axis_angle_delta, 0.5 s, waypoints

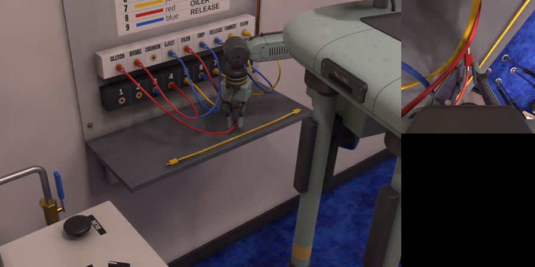R 622 79 841, 6 -6 -100, -69 -72 0, 14. Base. Camera -605 657 1637, 80 -30 -53, -35 -94 -1

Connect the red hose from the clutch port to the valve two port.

position: -1.4 0.0 0.3; rotation: 0.00 0.00 1.00 22.1; gripper: 0.0
base: 0.0 0.0 0.0
